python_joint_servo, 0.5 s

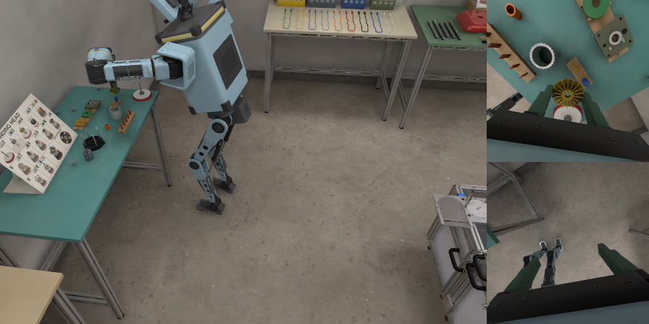R joints -12 117 19 135 98 -64 54, 330 -332 993, 0 1 -100, 0 -100 -1, 110. L joints 114 38 -106 102 -88 77 -64, 483 181 949, 0 1 -100, 80 -60 0, 55. Torso joints 468. Base. Camera -827 1626 2107, 25 -67 -70, -94 -34 -2
right.servo_j([-0.208, 2.045, 0.331, 2.355, 1.714, -1.109, 0.951])
right.gripper.move(0.110)
left.servo_j([1.987, 0.659, -1.849, 1.774, -1.545, 1.347, -1.117])
left.gripper.move(0.055)
torso.move(0.468)
base.move(0.000, 0.000, 0.000)

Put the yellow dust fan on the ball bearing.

right.servo_j([-0.199, 2.042, 0.331, 2.358, 1.716, -1.114, 0.951])
left.servo_j([1.971, 0.432, -1.819, 1.843, -1.561, 1.351, -0.990])
left.gripper.move(0.045)
torso.move(0.467)
